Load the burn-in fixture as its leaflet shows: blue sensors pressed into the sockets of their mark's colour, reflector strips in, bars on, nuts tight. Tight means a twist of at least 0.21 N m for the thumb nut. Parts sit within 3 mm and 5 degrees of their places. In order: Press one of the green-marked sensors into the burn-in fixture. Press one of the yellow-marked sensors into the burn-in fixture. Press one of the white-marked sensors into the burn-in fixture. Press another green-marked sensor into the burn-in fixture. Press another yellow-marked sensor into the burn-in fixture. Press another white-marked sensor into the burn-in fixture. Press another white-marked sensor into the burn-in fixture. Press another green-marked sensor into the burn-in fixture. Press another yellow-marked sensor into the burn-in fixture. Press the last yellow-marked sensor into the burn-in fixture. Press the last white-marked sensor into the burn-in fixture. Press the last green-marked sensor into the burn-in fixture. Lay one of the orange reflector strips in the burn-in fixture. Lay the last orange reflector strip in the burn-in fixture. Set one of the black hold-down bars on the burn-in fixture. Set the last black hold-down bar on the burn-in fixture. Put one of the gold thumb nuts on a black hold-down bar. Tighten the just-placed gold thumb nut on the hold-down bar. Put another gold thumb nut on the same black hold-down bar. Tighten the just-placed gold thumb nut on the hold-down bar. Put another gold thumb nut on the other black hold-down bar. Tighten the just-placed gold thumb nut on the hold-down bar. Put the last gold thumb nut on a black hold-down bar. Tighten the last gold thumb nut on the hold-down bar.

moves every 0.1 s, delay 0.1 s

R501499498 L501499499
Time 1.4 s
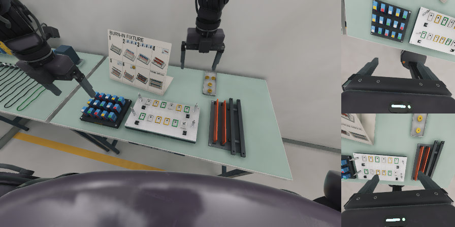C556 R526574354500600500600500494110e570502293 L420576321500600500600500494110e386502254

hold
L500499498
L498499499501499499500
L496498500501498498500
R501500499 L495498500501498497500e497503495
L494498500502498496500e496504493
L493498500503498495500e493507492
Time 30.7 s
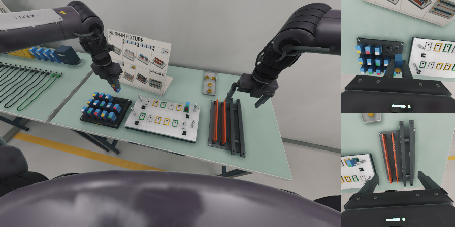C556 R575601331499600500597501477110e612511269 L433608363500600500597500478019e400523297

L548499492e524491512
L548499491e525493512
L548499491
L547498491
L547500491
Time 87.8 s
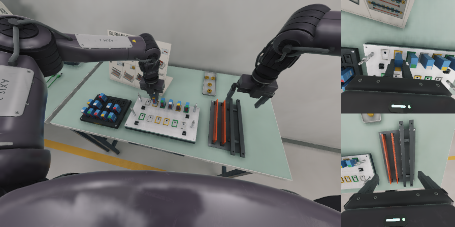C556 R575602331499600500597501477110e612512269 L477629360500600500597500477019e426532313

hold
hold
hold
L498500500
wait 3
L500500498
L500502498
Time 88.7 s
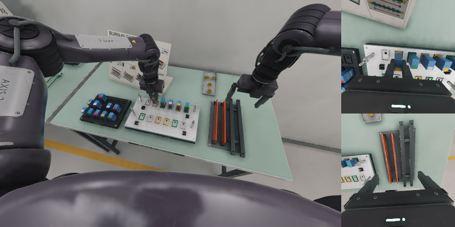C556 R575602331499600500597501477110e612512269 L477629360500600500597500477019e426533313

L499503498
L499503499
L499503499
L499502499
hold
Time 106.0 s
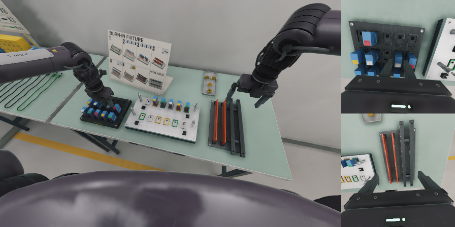C556 R575601331499600500597501477110e613512269 L415634351500600500597500477031e387535289

L500510499
L500506500
L500503499
hold
hold
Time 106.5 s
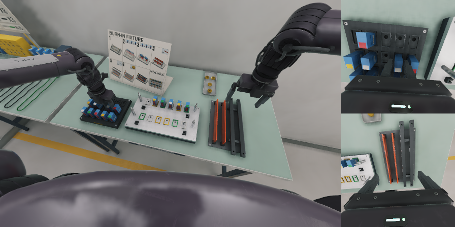C556 R575601331499600500597501477110e613512269 L415637351500600500597500477031e387537289

L500499499500500500469
hold
hold
hold
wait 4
L501496499
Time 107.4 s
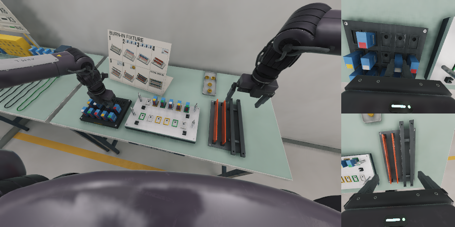C556 R575601331499600500597501477110e613512269 L415637351500600500597500477019e387537289

L501491499
L501484499
L501478499
L500472498
L501467498
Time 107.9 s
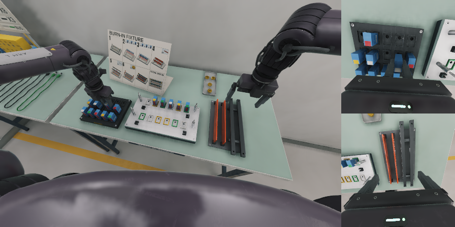C556 R575601331499600500597501477110e613512269 L415629351500600500597500477019e386535288

L503461499
L507458500e505483501
L520465503e513479509
L533476506e521479516
L540488508499500500500e525486521
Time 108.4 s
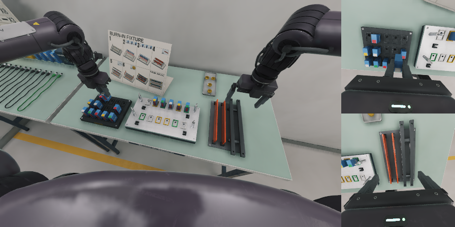C556 R575602331499600500597501477110e613512270 L422611353500600500597500477019e388528287

L543496509e526493523
L545498510e530491523
L544498510e534489522
L544497510e534493520
L544499509e533499520
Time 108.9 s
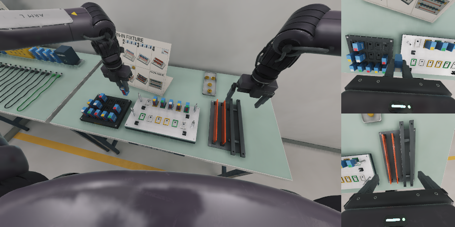C556 R575601331499600500597501477110e613512269 L448608359500600499597500478019e406520300

L543506508e532504520
L539514507e531508518
L528522505
L516527502
L507527500
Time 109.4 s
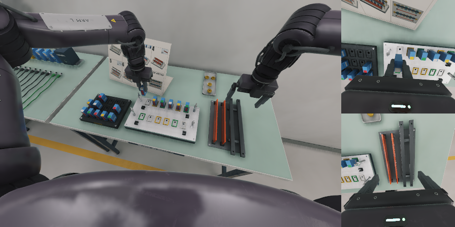C556 R575602331499600500597501477110e612512269 L465615363500600499597500478019e418523308

L501525499
L499520498
L500515498
L500510499
L499506499
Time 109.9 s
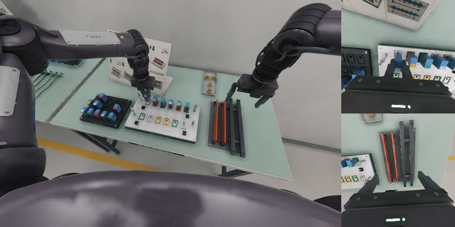C556 R575601331499600500597501477110e613512269 L467627363500600499597500478019e420530310

L499502499
hold
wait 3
L498500498
hold
hold
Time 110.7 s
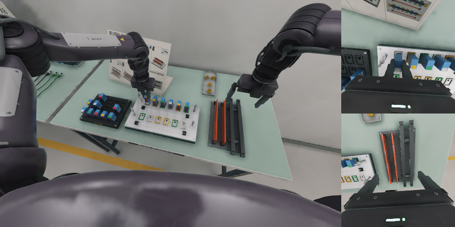C556 R575602331499600500597501477110e612512269 L466629363500600499597500477019e420531311

hold
L499500499
L499502499
L499503499
L499503499
L499502499
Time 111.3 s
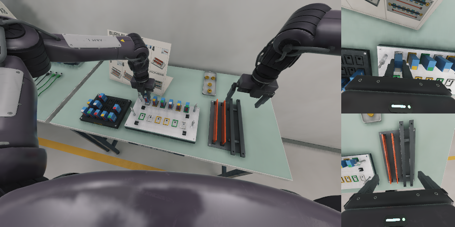C556 R575602331499600500597501477110e612512269 L466630363500600499597500477019e420532311

L499502499
hold
hold
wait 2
L499501498
L499503498
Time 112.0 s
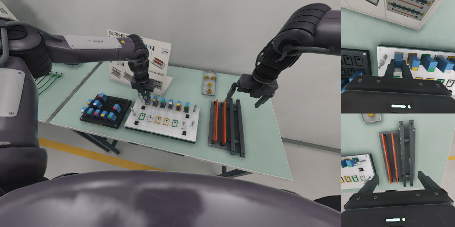C556 R575602331499600500597501477110e612512269 L466631363500600499597500477019e420532311

L500504499
L499504499
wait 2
L498502499
L499502499
L499502499
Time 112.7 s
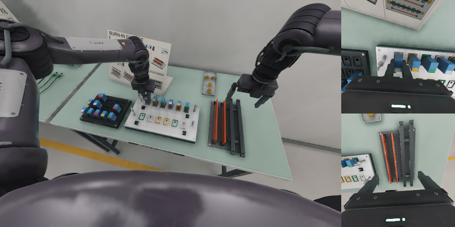C556 R575602331499600500597501477110e612512270 L466632363500600499597500477019e420533311

L498503499
hold
L499503499
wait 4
L499504499
L499505499
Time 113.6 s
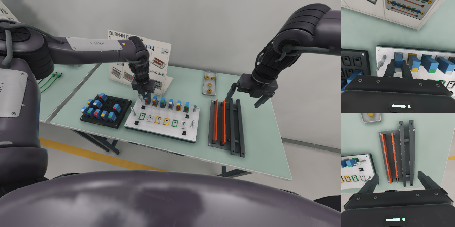C556 R575602332499600500597501477110e612512270 L466632363500600499597500477019e421533312

L499506499
L499506499
L499506499
L499507499
L499508498
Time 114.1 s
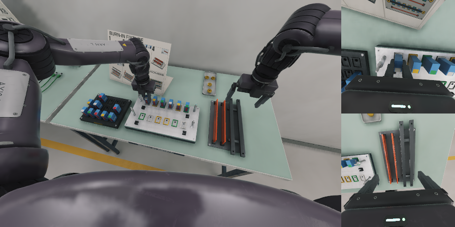C556 R575602332499600500597501477110e612512270 L466634363500600499597500478019e421534312

L499509498
L498510499
L498511498
hold
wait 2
L499500500500500500500
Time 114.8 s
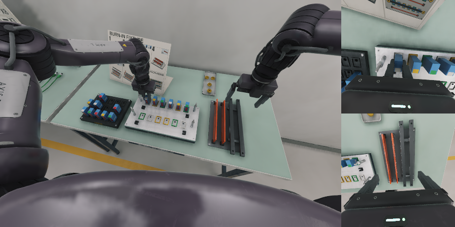C556 R575602332499600500597501477110e612512271 L466634364500600500597500478019e421534313

hold
R499499499
hold
hold
hold
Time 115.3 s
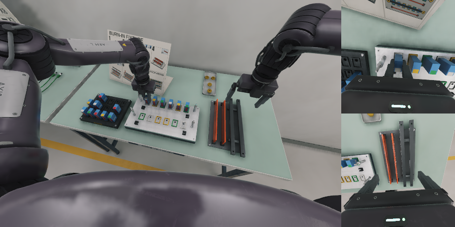C556 R575602331499600500597501477110e612512270 L466633363500600500597500478019e421534312

L499499500
L499498500
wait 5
L499498500501500500514
L499498500501500500512
hold
hold
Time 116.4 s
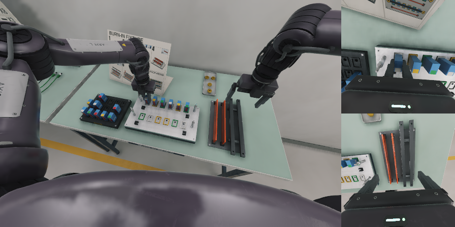C556 R575602331499600500597501477110e612512269 L466634363500600500597500477019e420534311

hold
hold
hold
hold
L500495499
L500490499
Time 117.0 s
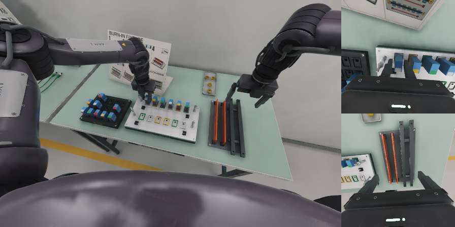C556 R575602331499600500597501477110e612512269 L466633363500600500597500477031e420534311

L500485498
L499479497
L496473498
L490469499
L478470497e488484491
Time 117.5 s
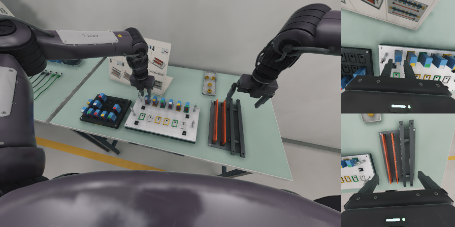C556 R575602331499600500597501477110e612512269 L466624363500600500597500477031e418529310

L465476495e480486487
L456486495e475493485
L453496494e475499485
L453500494e476502485
L453501494e477503485
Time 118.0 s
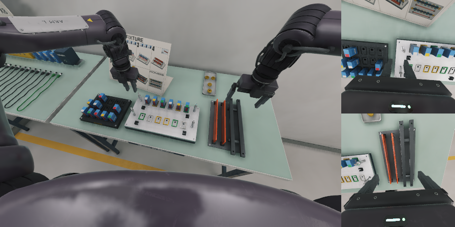C556 R575601331499600500597501477110e613512269 L447613361500600500597500477031e406523302

L453501494e479503486
L453500495e481502486
L452500495e483503486
L453500495e485504486
L455501495e488504488
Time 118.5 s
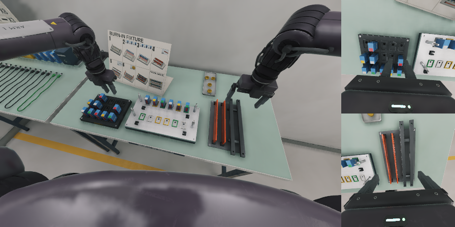C556 R575602331499600500597501477110e613512269 L421614359501600500597499477031e393525292

L457503495e490504490
L463509495
L471516495
L481521496
L490521498e498515503
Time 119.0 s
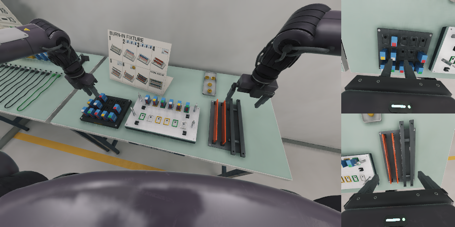C556 R575602331499600500597501477110e613512269 L399619357501600500597499477031e387528286

L496519498
L498515498
L500509499501500500500
L500505498
L501502498
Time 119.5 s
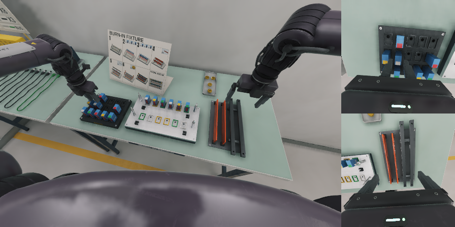C556 R575602331499600500597501477110e613512269 L396628356500600500597500477031e385534286

hold
hold
L500499499
hold
L500501498
L501503498
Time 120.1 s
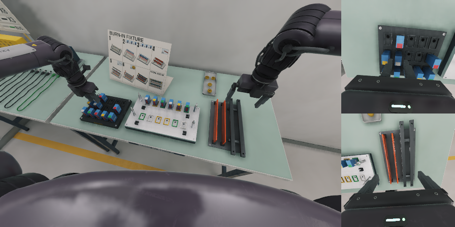C556 R575602331499600500597501477110e613512269 L396629356500600501597500477031e385534286

L501506499
L500509499
L500511498
L500511498e502510505
L500509498499500500500e502511505
